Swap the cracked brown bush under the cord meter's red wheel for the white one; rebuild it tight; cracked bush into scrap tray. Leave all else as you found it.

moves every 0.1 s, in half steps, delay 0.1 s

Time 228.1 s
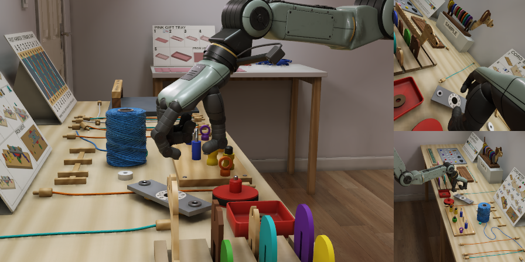C512 R493559462500600500412500452025t522526628i522587630m508553589r487548580e592498523

R458504549500516500500
R459508553500514500500
R457510554501514502500
R457508554502514501500
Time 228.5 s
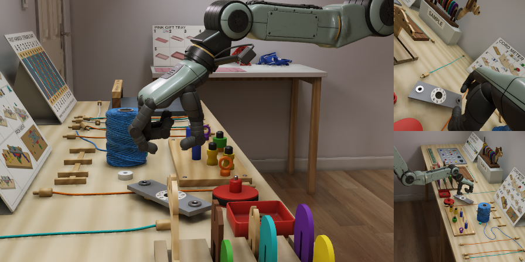C512 R483560474500600500407500463025t522526628i522587630m508553589r487548580e588497525

R457506555502514499500
R457506554500516500500
R457506554501516502500
R459508553501514502500
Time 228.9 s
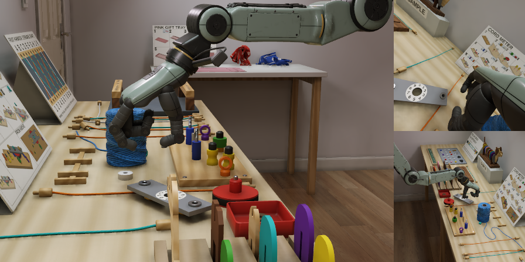C512 R473561486500600500403500474025t522526628i522587630m508553589r487548580e582494527

R459510553500514500500
R461514552500514500500
R465518547501512502500
R476532534502508501500
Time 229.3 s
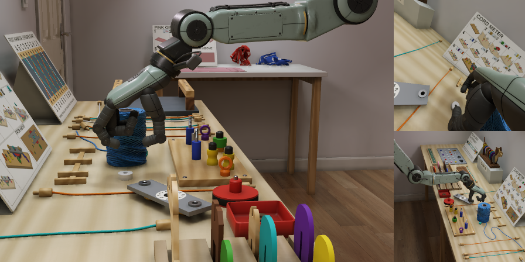C512 R464564497500600500401500485025t522526628i522587630m508553589r487548580e575491529

R487544520
R494546510501502502500
R499540502
R500530500
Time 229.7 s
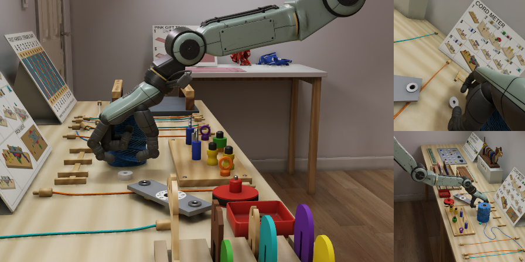C512 R461574502500600500401500488025t522526628i522587630m508553589r487548580e570487530

R500522500
R502512501
hold
hold
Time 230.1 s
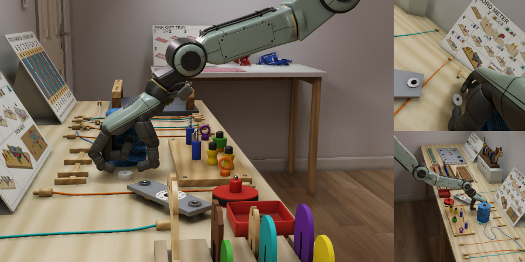C512 R461578502500600500401500488025t522526628i522587630m508553589r487548580e567485529

R499504496
R496508495
R496508495
R499508498
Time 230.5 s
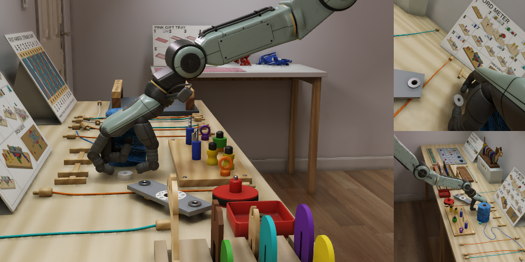C512 R461579501499600500401499488025t522526628i522587630m508553589r487548580e566484528

R502508499
R500506500
hold
hold
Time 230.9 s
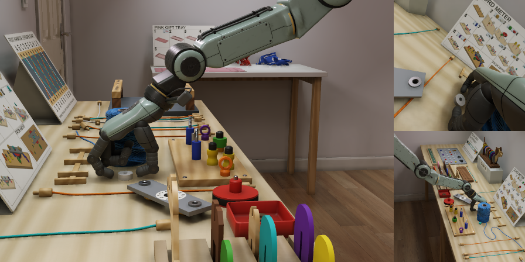C512 R461580501499600500401499488025t522526628i522587630m508553589r487548580e564483528

hold
Rt500502500i500498500
Rt500505500i501495500
hold
Ri501495500
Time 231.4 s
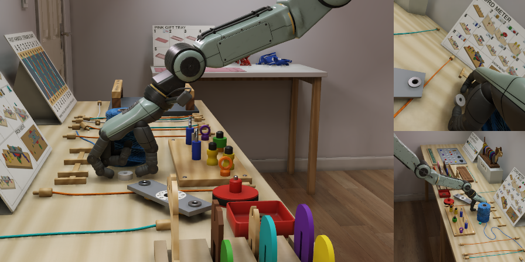C512 R461580501499600500401499488023t523527628i522585630m508553589r487548580e564483528

Rt500502500i500495500
Ri500495500
Rt499502500i500495500
Rt500503500i501495500
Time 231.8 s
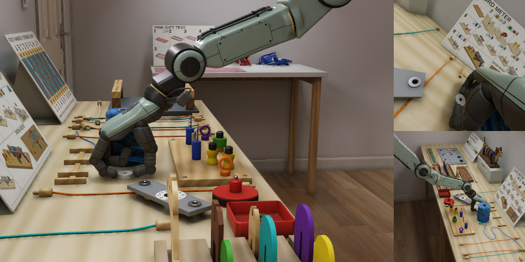C512 R461580501499600500401499488016t523531629i523579630m508553589r487548580e564483528

Rt500500499i500499500
Rt500501499i500499499m500500497r500500497
Rm500500496r500500496
Rt500503500i500497499
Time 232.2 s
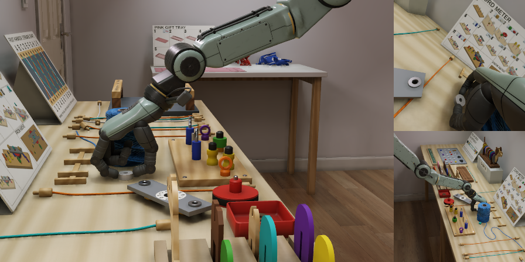C512 R461580501499600500401499488015t522531628i523577631m508553589r487548579e564483528

Rm500500496r500500496
Rm500500496
Ri500496499m500500496r500501497
R500498500t500502499m500500497r500501498
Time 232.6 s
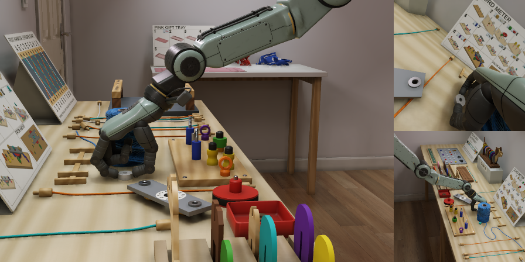C512 R461580501499600500401499488013t522533629i523577631m508553583r487549574e564483528

R500496500r500501498
R500496500i501496498m500500498r500501498
R500494500
R500494500
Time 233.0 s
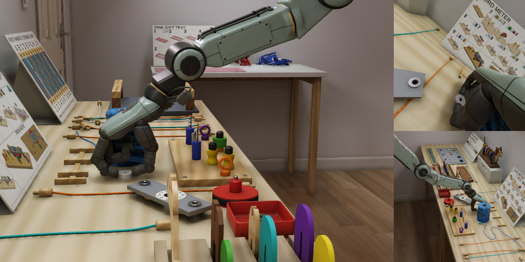C512 R461580501499600500401500488013t522533629i523577631m508553580r487550571e565483528

R500492500
R500490500t500502499r500500499
R501486502m500501499
R501484502
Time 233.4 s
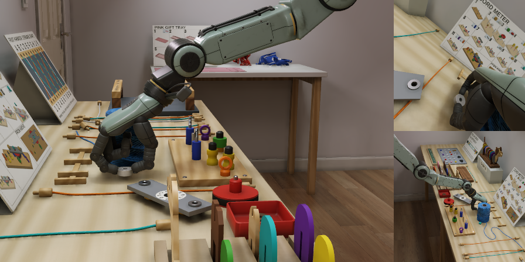C512 R461578501499600500401499488013t522533629i524577631m508553579r487550571e566484528

R500482500r500501499
R499482498
hold
hold
